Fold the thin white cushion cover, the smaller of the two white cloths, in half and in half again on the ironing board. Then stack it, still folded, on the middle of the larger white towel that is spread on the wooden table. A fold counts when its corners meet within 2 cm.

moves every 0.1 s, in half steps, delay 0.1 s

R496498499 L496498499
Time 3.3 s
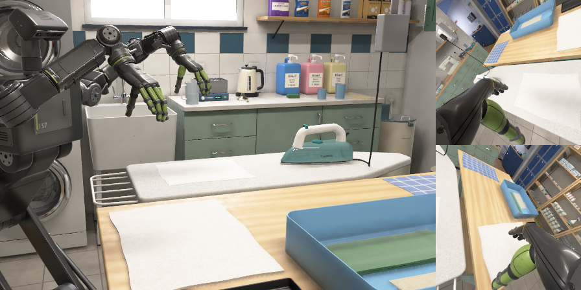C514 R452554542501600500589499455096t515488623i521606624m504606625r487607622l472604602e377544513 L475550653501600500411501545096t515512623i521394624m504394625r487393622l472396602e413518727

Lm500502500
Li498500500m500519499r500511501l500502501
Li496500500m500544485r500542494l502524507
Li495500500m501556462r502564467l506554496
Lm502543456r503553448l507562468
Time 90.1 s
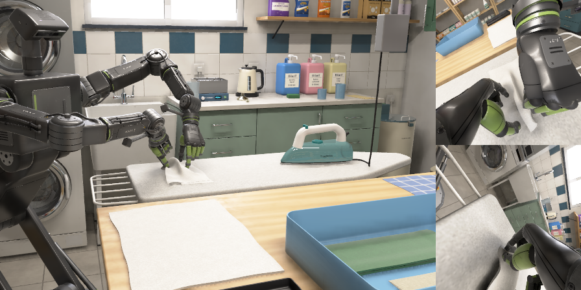C514 R454614627540590517462499593000t514540623i517554624m507545563r490543556l478542551e397567542 L471612629479598499462492592039t515491624i515416625m507457574r490460566l479461560e437528707

L496500499
L496502497
L496504497
L498504498
L502502500
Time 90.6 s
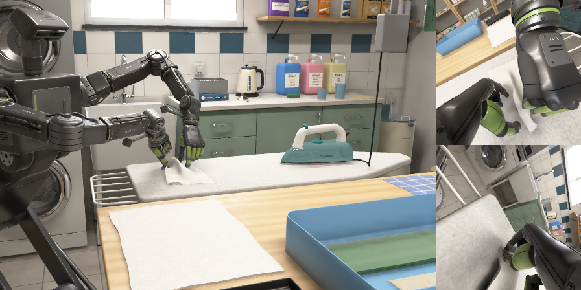C514 R454614627540590517462500593000t514540623i517554624m507545563r490543556l478542551e397567542 L471613628479598500462492592039t515491624i515416625m507457574r490460566l479461560e438528707

L507498503
L511498506e503502496
L513498507
L513498505
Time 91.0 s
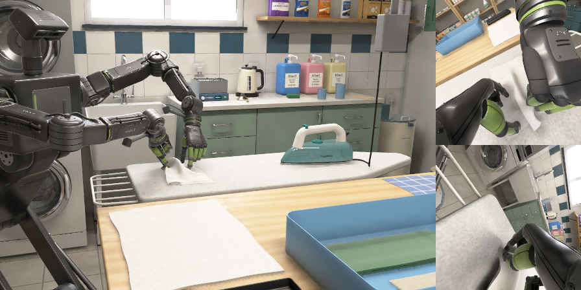C514 R454614627540590517462500593000t514540623i517554624m507545563r490543556l478542551e397567542 L473613629479598499462492592039t515491624i515416625m507457574r490460566l479461560e438529706

L511498504
L511498504
L511498504
L513498505
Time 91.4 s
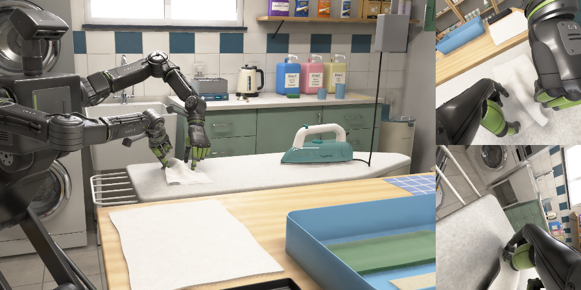C514 R454614627540590517462500593000t514540623i517554624m507545563r490543556l478542551e397567542 L477613630479598499462492592039t515491624i515416625m507457574r490460566l479461560e439530706

L511498504i499499500
L506498503
hold
L498498500
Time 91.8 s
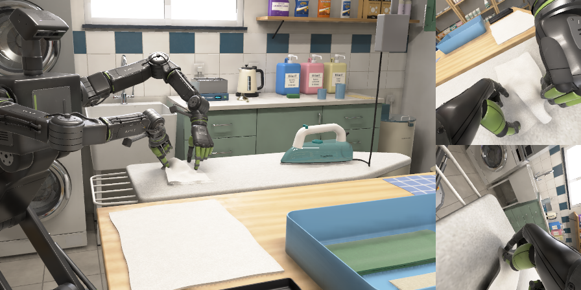C514 R454614627540590517462500593000t514540623i517554624m507545563r490543556l478542551e397567542 L479613631479598499462492592039t515491624i515416625m507457574r490460566l479461560e439531706

hold
hold
hold
hold
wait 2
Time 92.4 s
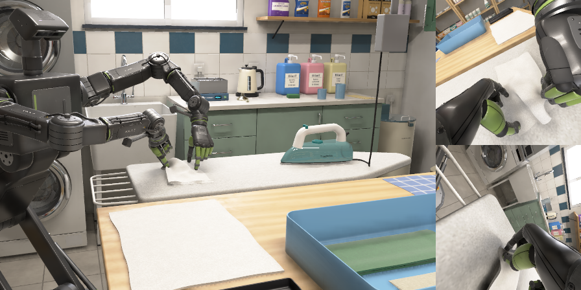C514 R454614627540590517462500593000t514540623i517554624m507545563r490543556l478542551e397567542 L479613631479598499462492592040t515491624i515416625m507457574r490460566l479461560e439531706

Li500499500
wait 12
Rt502514495i502486494
R498496500t501498500i500502500m500500502r500498503l501499503
Rt501475502i499524502m499499507r500498507
Rt501465501i498529501r500498506l501498507
Rt500467501i499530501l500499504
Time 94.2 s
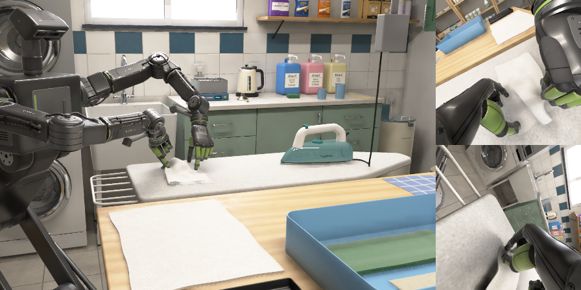C514 R454614627540590517462500593011t515529625i516566626m506544567r490541560l479541553e397567542 L479613631479598499462492592040t515491624i515416625m507457574r490460566l479461560e439531706

Rt500482499i500517499m500500506r500500502 Li500500499
Rr500500502l500500502
Rl500499502
Rm500500501r500500502l500500502 Li500500501
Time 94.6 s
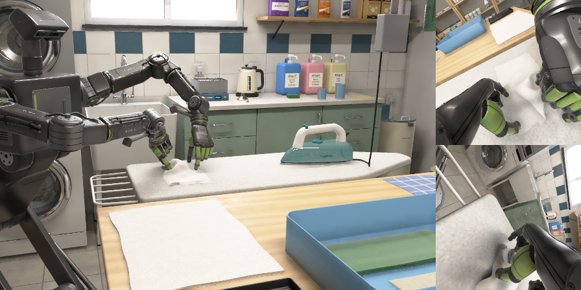C514 R454614627540590517462499593047t515505624i515589625m506544574r490541563l479540558e397567542 L479613631479598499462492592040t515491624i515416625m507457574r490460566l479461560e439531706

Rl500500501 Li500500501
R496496499r500500502
Rr500499501
R498496498r500499501
R498496498
R498494500
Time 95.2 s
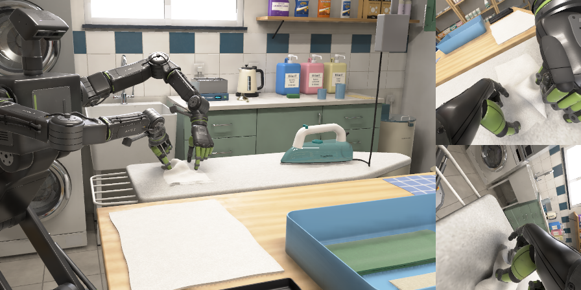C514 R454614627540590517462500593048t515504624i515589625m506544574r490540566l478539559e397567542 L479613631479598499462492592040t516491624i515416625m507457574r490460566l479461560e439531706

hold
R496496499
R496496499
R496490497
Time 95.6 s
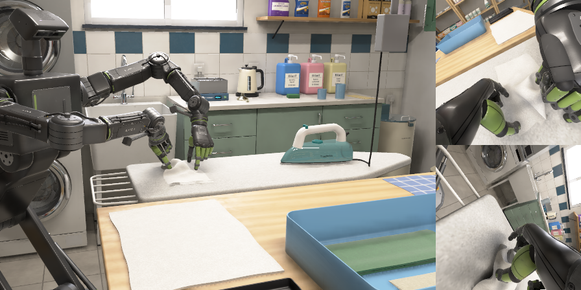C514 R454613627540590517462500593048t515504624i515589625m506544574r490540566l478539559e397567542 L479613631479598499462492592040t516491624i515416625m507457574r490460566l479461560e439531706

R497478495500502500500
R496466489500506502500
R496458477498508502500
R499458465498506502500
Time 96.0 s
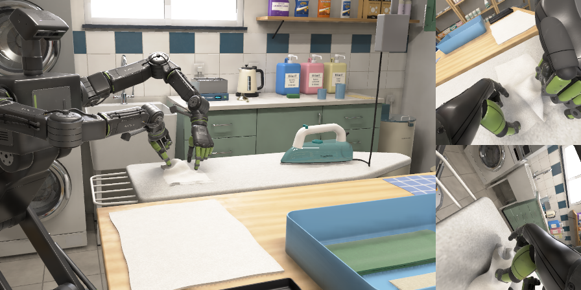C514 R454608626540591515465500594048t515504624i515589625m506544574r490540566l478539559e397565541 L479613631479598499462492592040t516491624i515416625m507457574r490460566l479461560e439531706

R501472453500506502500 L501498496
R504488446499508504500 L503498493
R508504447499508504500e486500475 L503498493
R509514455500506502500e489506482 L503498493
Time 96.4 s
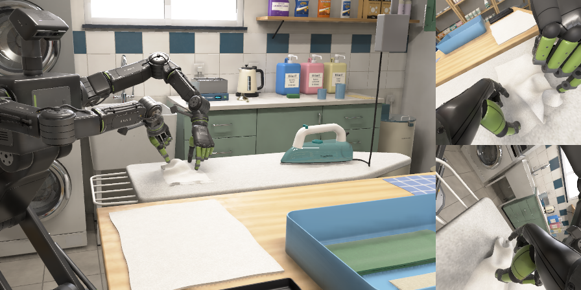C514 R455604616539591512470500595048t515504624i515589625m506544574r490540566l478539559e394562535 L480613630479598499462492592039t516491624i515417626m507457574r490460566l479461560e439531706

R506518469500506502500e492510488 L503498494
R501514482e497506495 L503500494i499498500
R500506490
L498498500
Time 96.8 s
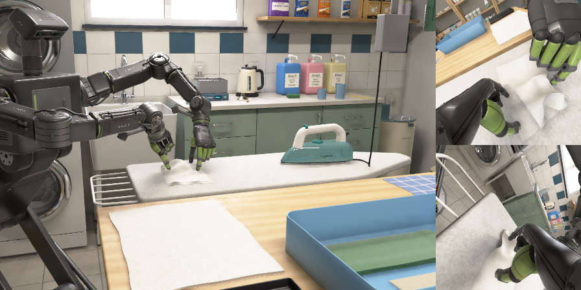C514 R456607609538592511473500596048t515504624i515589625m506544574r490540566l478539559e392563532 L481613629479598499462492592039t515491624i515417626m507457574r490460566l479461560e440531704

R498498500
hold
Rt500504500i500496500 Lt500503500i500494499
R496500501500502500500t500506500i500495500 L496490501501500494500t500505500i500491499
R495502503502504500500i500495500 L493482505502500490500i500491499
R495502503504506501500 L495482493503502486500i500497500
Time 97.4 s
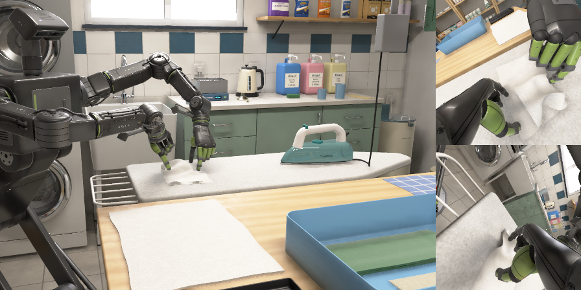C514 R456608609538592511474500596044t515507624i515586625m506544574r490540566l478539559e392563531 L481612630480598500462493592044t515493624i515412625m507457574r490460566l479461560e440531705

R495504503504506501500t500508500i500492500m500500499r500500499l501500499 L502490478505502485500i500502500
R496504501502504500500t500502500i500498500m500499500r499500500l501500500 L506498469507500485500i500503501
R496506501502504500500r499500500 L506500467505500485500
R495504503504504501500t500497500i500503500m500500501r500500501l500500501 L506498467505502485500
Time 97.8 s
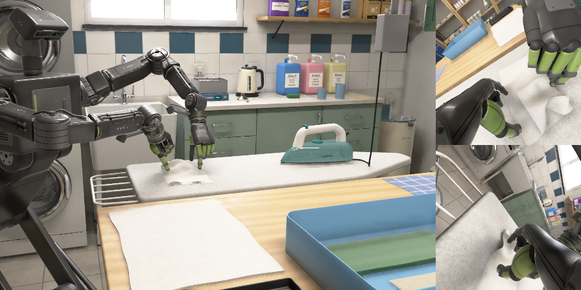C514 R456609610537592511477497597034t515513624i515580625m506544574r490540566l479539559e392564531 L482611626491600503462494592047t515496624i515410625m507457574r490460566l479461560e440525701

R495504505504506501500 L506496469505502485500
R495502503504506501500 L504500478504500491500
R493504503 L500506492
R495502503502502500500 L498508498
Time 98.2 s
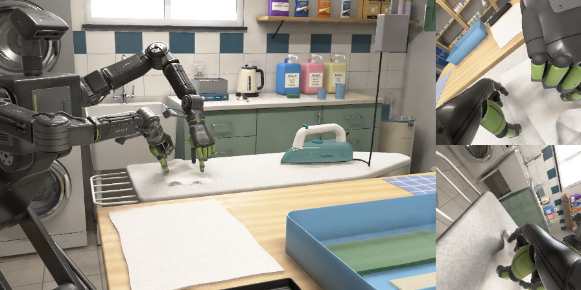C514 R456610611537592512481495598038t515511624i515583625m506544575r490540567l479539560e391565530 L484611620500600506462494592047t515496624i515410626m507457574r490460566l479461560e441520692

L498508500
L499504496
L500500490
L502500488
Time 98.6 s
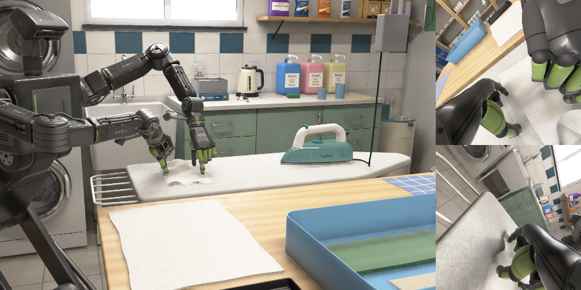C514 R455611612537592513482494598038t515511624i515583625m506544575r490540567l479539560e391566530 L484613620500600506462494592047t515496624i515411626m507457574r490460566l479461560e442521691

L502500488
L500498492
hold
hold
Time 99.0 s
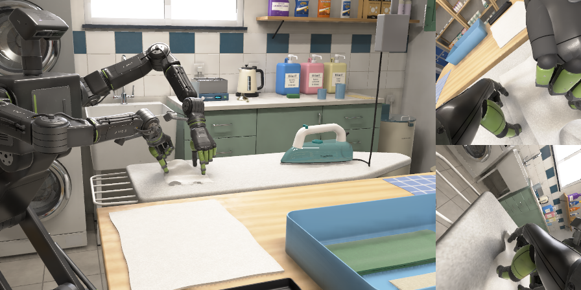C514 R455611612537592513482494598038t515511624i515583625m506544575r490540567l479539560e391566530 L485613618500600506462494592046t515496624i515412626m507457574r490460566l479461560e442522690

Li501498499
R496500499 L498500500t500497501i501500500
R496504497 L498502498t500492500i501505500m500500499r500500499l500500499
R498510498 L498502498t500498500i500501500m499500500r500499500l499500500
R498512500 L496504499r500500501
